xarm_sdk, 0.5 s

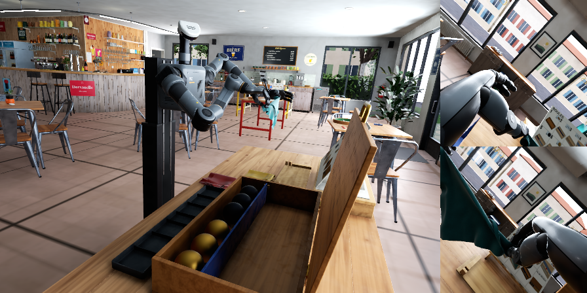R 517 63 327, 50 -1 -87, 84 25 48, 0, tips 19 47 120, 25 60 125, 6 54 124, -13 51 121. L 573 412 364, 57 -81 -16, -82 -57 -1, 71, tips 17 -2 124, 28 -90 124, 6 -90 124, -16 -90 121. Base. Camera 848 -1445 495, -34 90 -26, 93 37 6
right.set_servo_cartesian([516.9, 63.0, 326.7, 151.1, 7.4, 102.2])
right.set_gripper_position(0)
right.move_thumb(19.3, 47.1, 120.4)
right.move_index(24.6, 59.9, 125.5)
right.move_middle(5.6, 54.2, 123.6)
right.move_ring(-12.9, 50.8, 121.1)
left.set_servo_cartesian([573.1, 411.8, 364.5, -178.1, -80.5, -56.9])
left.set_gripper_position(631)
left.move_thumb(16.8, -2.2, 123.9)
left.move_index(27.5, -89.9, 124.4)
left.move_middle(5.6, -90.1, 124.5)
left.move_ring(-16.5, -90.2, 121.1)
base.move(0.0, 0.0, 0.0)

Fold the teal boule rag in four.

right.set_servo_cartesian([516.9, 62.1, 326.6, 151.1, 7.5, 102.2])
right.move_thumb(22.0, 71.9, 105.7)
right.move_index(22.4, 35.5, 114.6)
right.move_middle(5.6, 46.2, 118.8)
right.move_ring(-13.0, 50.7, 121.1)
left.set_servo_cartesian([574.0, 429.4, 361.4, -180.2, -84.1, -42.7])
left.set_gripper_position(512)
left.move_thumb(17.3, -5.4, 123.8)
left.move_index(27.2, -90.0, 124.4)
left.move_middle(5.6, -90.3, 124.5)
left.move_ring(-16.2, -90.4, 121.1)
base.move(0.1, 0.0, 0.0)
